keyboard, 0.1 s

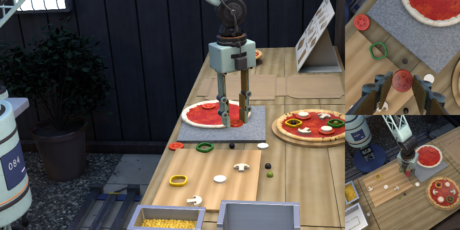R 143 654 1510, 0 100 -1, 92 0 40, 48. Camera 780, -3 39 92, 100 8 0

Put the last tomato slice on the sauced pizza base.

> a1 f2 w23 x1
